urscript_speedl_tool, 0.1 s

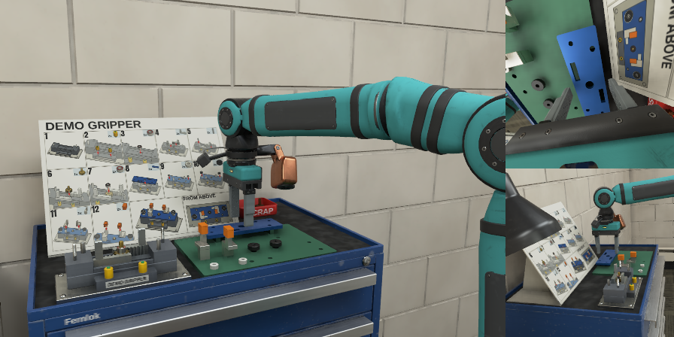R -23 280 942, 0 100 0, -43 0 90, 68. Camera 323, 0 18 98, 100 -1 0

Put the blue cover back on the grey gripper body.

speedl(in_tool([-0.001, -0.001, 0.053, 0.00, 0.00, 0.00]), a=5)
rq_move(98)
